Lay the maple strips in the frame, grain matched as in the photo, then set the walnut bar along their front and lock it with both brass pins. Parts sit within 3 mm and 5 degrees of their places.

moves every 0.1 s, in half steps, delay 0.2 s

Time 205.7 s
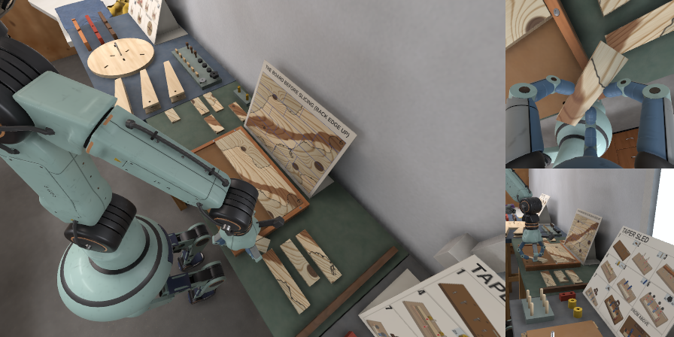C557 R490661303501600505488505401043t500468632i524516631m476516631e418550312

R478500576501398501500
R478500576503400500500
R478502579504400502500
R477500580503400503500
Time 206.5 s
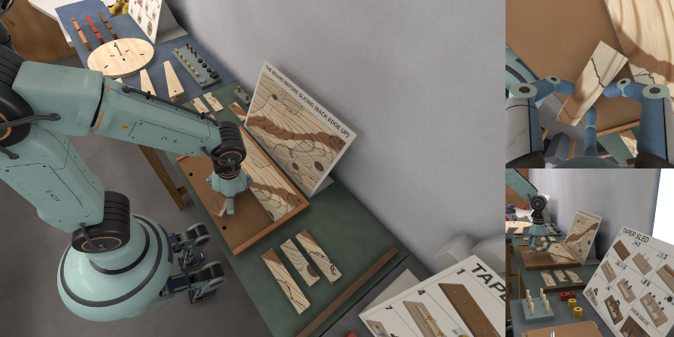C557 R481661335496600501596504472043t500468632i524516631m476516631e416549309

R468500591503404500500
R464504598503426500500
R462510599501450501500
R471518577501474501500
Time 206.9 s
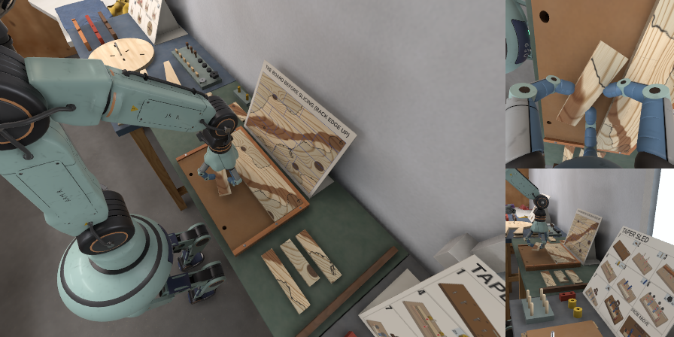C557 R473661356496600498589504545043t500468632i524516631m476516631e421550310

R482524548
R491522522
R498516507
R501512501
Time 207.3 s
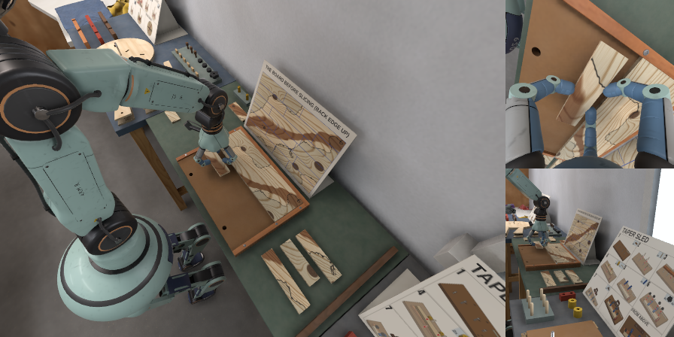C557 R468665368496600497583505555043t500468632i524516631m476516631e426552315

R500510500
R499510501
R499508501
R497506506
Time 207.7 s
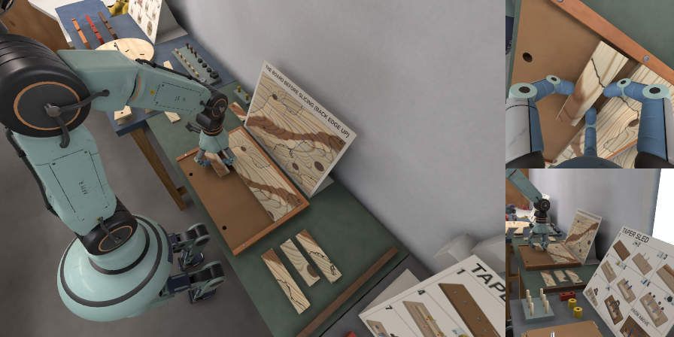C557 R468668368496600498583505555043t500468632i524516631m476516631e427552317

R496502507
R497502506
hold
hold
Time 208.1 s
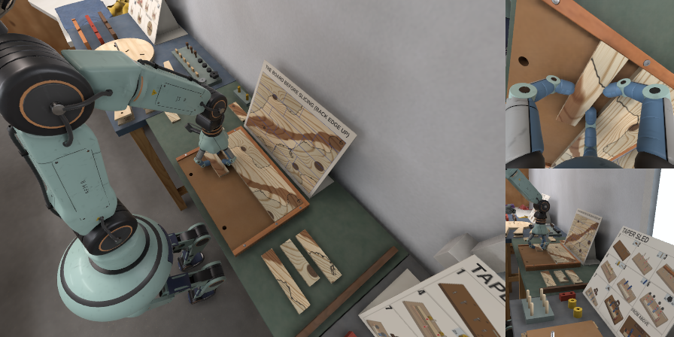C557 R468669369496600498583505555043t500468632i523516631m476516631e427552317

hold
hold
R499500501501500499500t500503499i499498499m502498499
R499496501t500499500i499500500m501500500
R499492501503500494500t500498503i502501500m498501500
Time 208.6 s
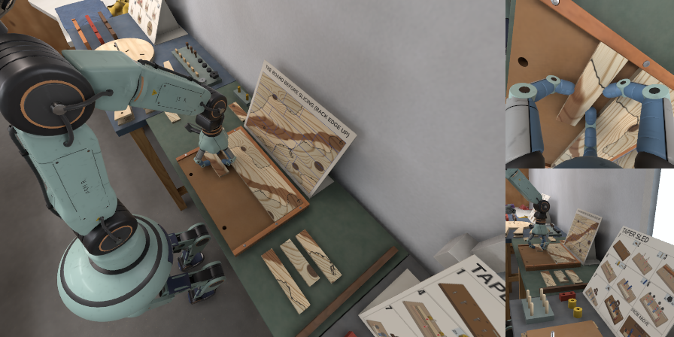C557 R468669369496600499583504555043t500468632i523516631m477516631e427552317

R500488500504500490500t500496506i504502503m496502503
R499488499509500486500t500495506i505502504m495502504
R500488497512500483500t500499502i506502506m494502506
R501492499510500485500i505501505
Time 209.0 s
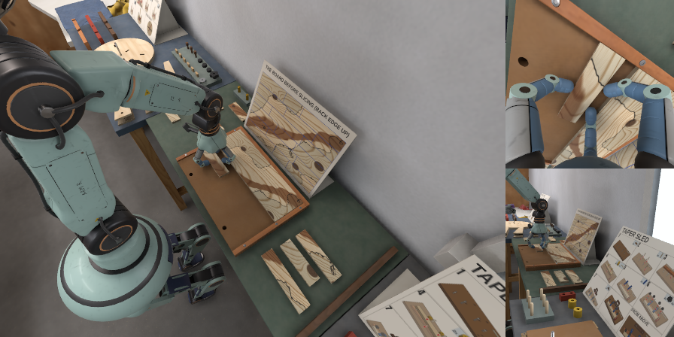C557 R468667369503600503583496556050t500464638i526518633m474518634e424551313

R504494502507500487500t500501499i504500503m496501503
R513498507504500493500
R520500512i501500501m499500501
R526500516
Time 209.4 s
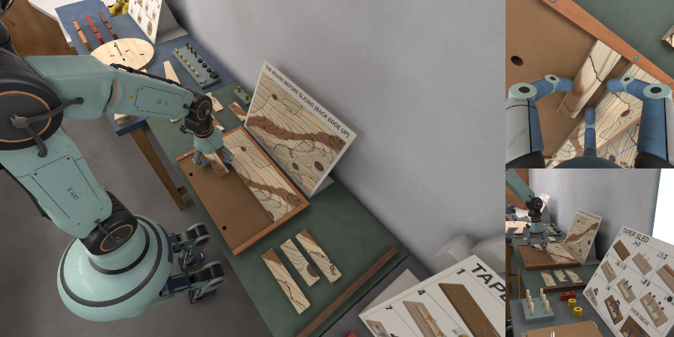C557 R469665370512599508582486555056t500464637i531518638m469519638e421550310

R528500518
R515502510t500499501
R503500503
R496494498
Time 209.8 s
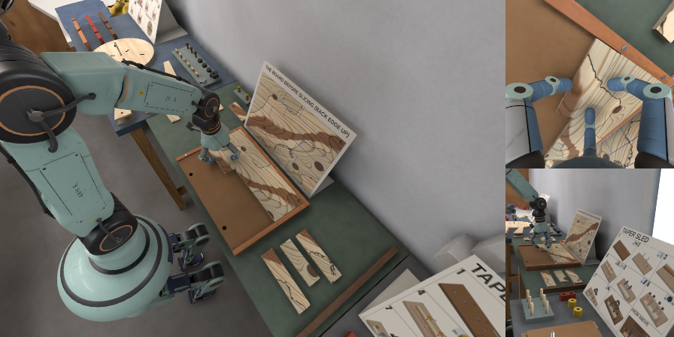C557 R474666373511599508582486555058t500463638i532519639m468519639e424551313

R492490497
R491480505
R492472524499500501500
R489474555496500504500
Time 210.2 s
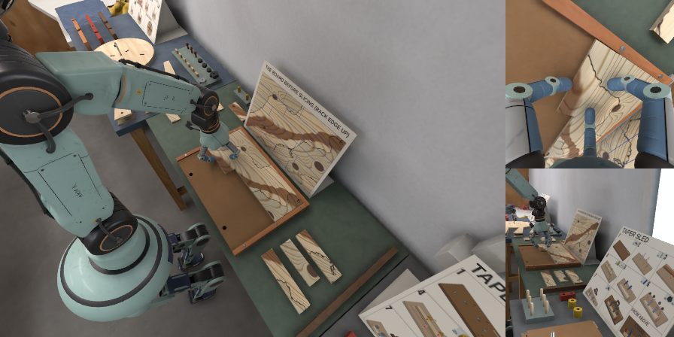C557 R472663373512599509582486555058t500463638i532519639m468519639e422550311

R484482584494498508500
R480492607493498513500
R477498615493496515500
R476506620491496514500
